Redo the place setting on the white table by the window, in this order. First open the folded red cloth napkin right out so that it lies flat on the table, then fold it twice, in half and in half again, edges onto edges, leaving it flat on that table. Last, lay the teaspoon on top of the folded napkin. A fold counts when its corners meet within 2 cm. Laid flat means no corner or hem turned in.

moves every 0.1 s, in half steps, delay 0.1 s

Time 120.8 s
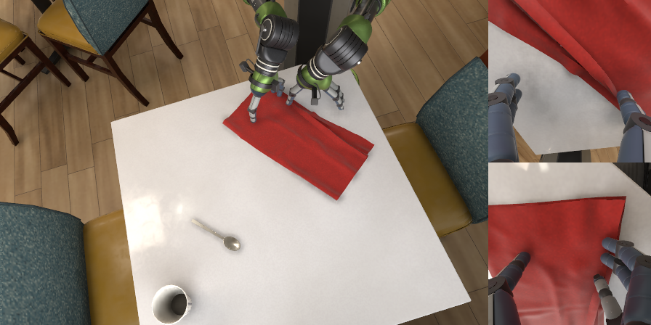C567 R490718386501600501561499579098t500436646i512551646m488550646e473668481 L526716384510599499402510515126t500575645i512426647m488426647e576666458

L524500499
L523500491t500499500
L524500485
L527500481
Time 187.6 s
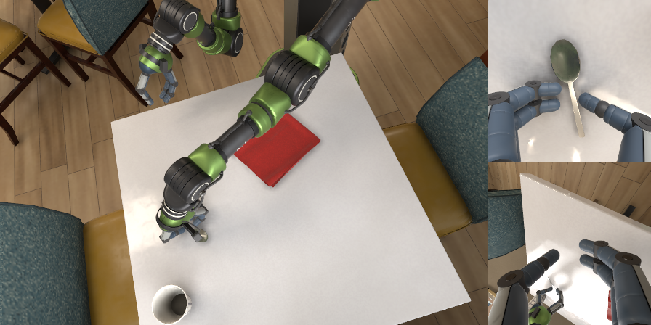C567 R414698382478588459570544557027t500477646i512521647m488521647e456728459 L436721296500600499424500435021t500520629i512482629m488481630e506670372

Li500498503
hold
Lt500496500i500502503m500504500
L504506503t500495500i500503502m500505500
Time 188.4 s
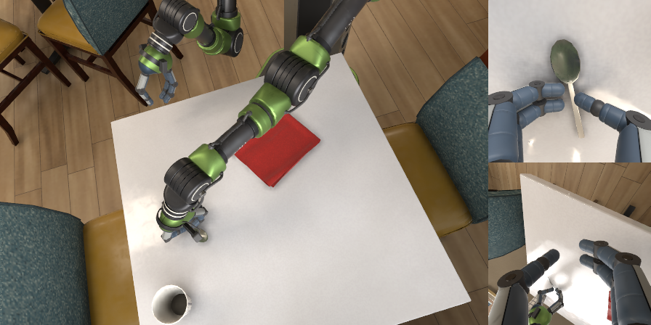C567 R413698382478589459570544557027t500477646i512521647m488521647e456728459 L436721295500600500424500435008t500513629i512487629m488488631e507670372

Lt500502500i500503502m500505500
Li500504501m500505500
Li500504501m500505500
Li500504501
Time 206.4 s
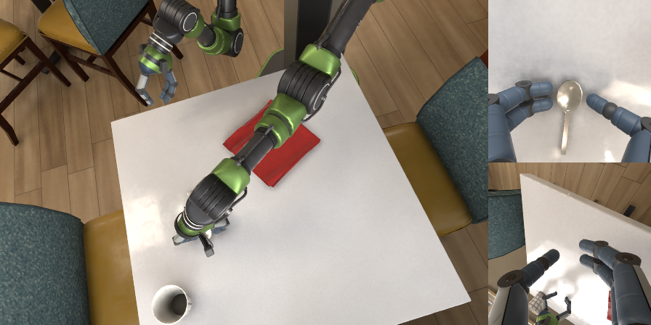C567 R413698382478588459570544557027t500477646i512521647m488521647e456728459 L447722291501600501409501458036t500528629i512474630m488474631e514674368

L504502503t500495500i500505500m500505500
Lt500495500i500505500m500505500
Lt500495500i500505500m500505500
Lt500495500i500505500m500505500
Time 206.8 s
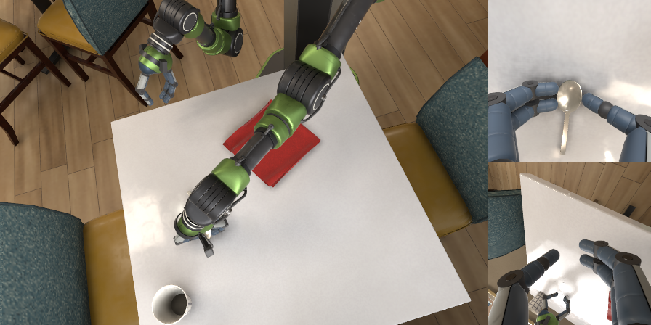C567 R413698382478588459570544557027t500477646i512521647m488521647e456728459 L447722291501600501409502458025t500522629i512480630m488480631e514673367

Lt500495500i500505500m500502500
Lt500499500i500501500
Lt500498499i500501499m500502499
Lt500497498i500502498m500503498
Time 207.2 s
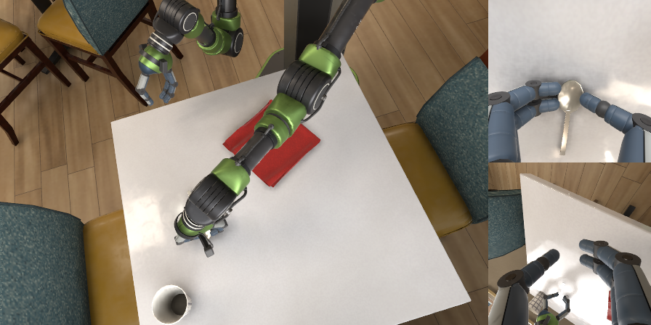C567 R414698382478588459570544557027t500477646i512521647m488521647e456728459 L447722291502600501409502458023t500521629i512481631m488481631e514673367

Lt500496498i500503498m500504498
Li500503499
Lm500503499
hold
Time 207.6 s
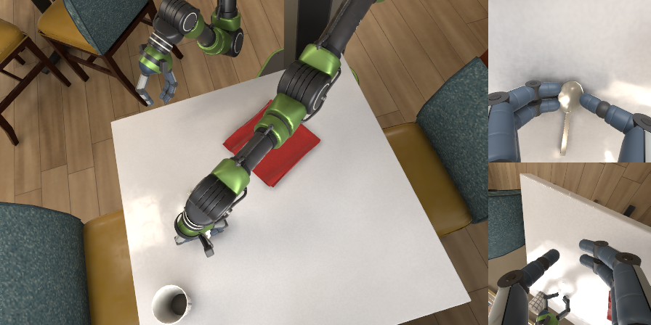C567 R414698382478588459570544557027t500477646i512521647m488521647e456728459 L447722291502600501409502458022t500521629i512482630m488481630e514673367

hold
L504498503
L504496503
L504494503
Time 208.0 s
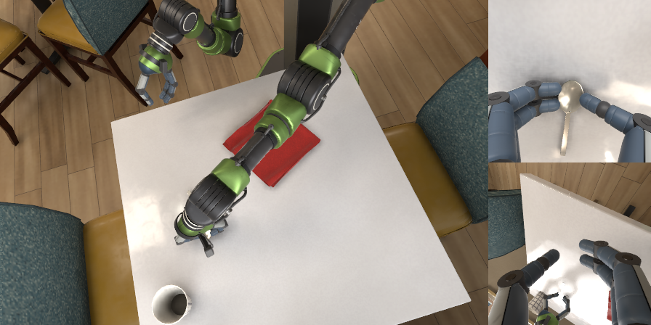C567 R413698382478588459570544557027t500477646i512521647m488521647e456728459 L447722291502600501409502458021t500520628i512482630m488482630e514673367

L502492502
L502490502
L502488502t500498500i500502499m500503499
L502484502
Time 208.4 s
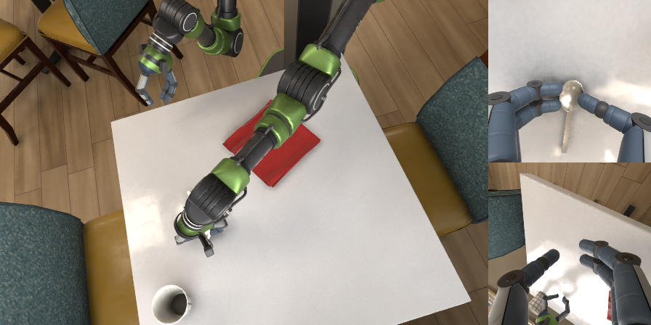C567 R413698382478589459570544557027t500477646i512521647m488521647e456728459 L447721291502600501409502458018t500518628i512483630m488483630e514673367

L502484502t500497499
Li500502500
hold
hold
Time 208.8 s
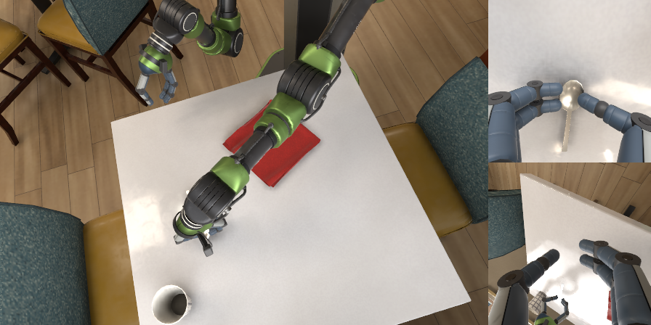C567 R413698382478588459570544557027t500477646i512521647m488521647e456728459 L447719291502600501409502458018t500518628i512483630m488483630e514673367

hold
L513494512
L525492524
L538490533500498500500
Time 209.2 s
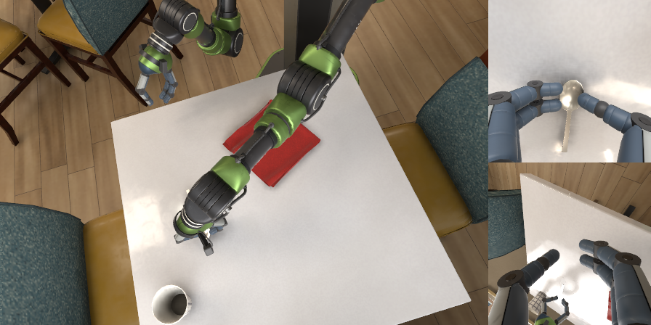C567 R413698382478589459570544557027t500477646i512521647m488521647e456728459 L448718292502600501409502458018t500518628i512483630m488483630e514673367

L545490538
L547490541500496500500
L543490538
L536492533
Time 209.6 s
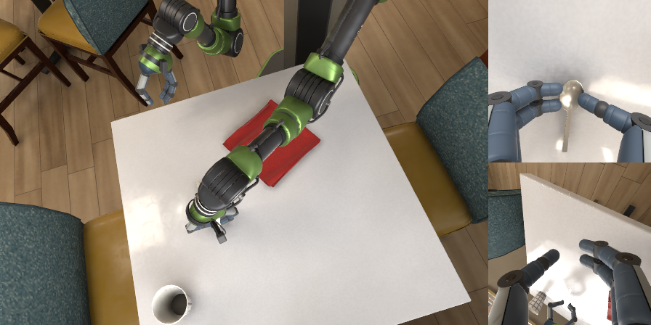C567 R414698382478589459570544557027t500477646i512521647m488521647e456728459 L457717299501600500410501457018t500518628i512483630m488483630e519689373

L529492526
L518496519
L509496509
hold
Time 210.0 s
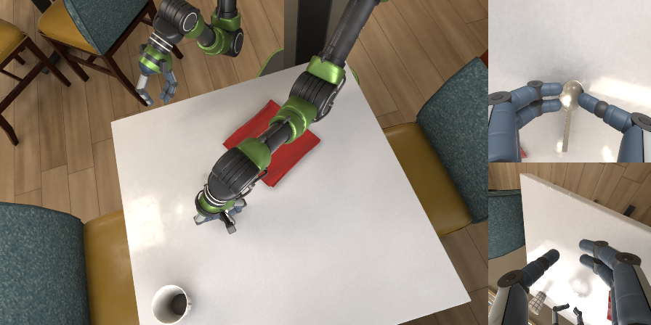C567 R414698382478588459570544557027t500477646i512521647m488521647e456728459 L460716302502600501410502456018t500518628i512483630m488483630e521693375

hold
hold
hold
hold
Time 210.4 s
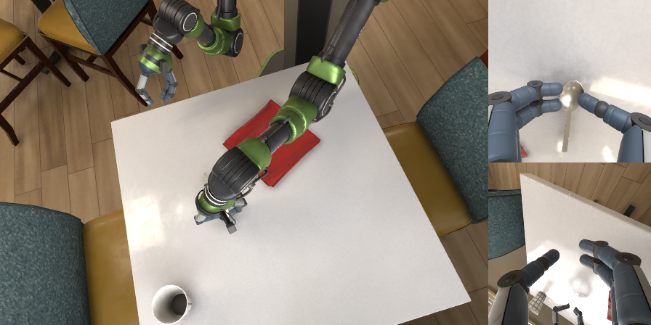C567 R414698382478588459570544557027t500477646i512521647m488521647e456728459 L460716302502600501410502456018t500518628i512483630m488483630e521693375

L500498500
hold
L500498500
hold
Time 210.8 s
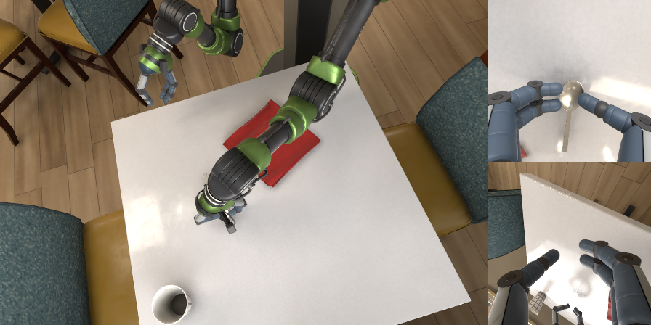C567 R414698382478588459570544557027t500477646i512521647m488521647e456728459 L460716302502600501410502456018t500518628i512483630m488483630e521693375

hold
hold
R502494502 L500500500
R502488502e500490500 Le500490500
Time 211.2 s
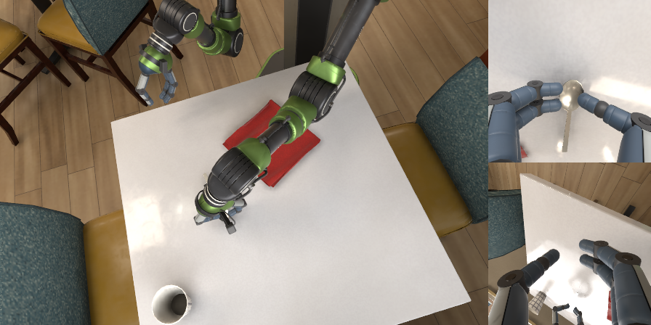C567 R414698382478589459570544557027t500477646i512521647m488521647e456728459 L460716302502600501410502456018t500518628i512483630m488483630e521693375

R502482502e500482500 Le502486502
R500478500e500476502 L502498502e501482504
R500474500e500474500 Le503482504
R500468500e500468500 L502500502t500496498m500502500e503478504
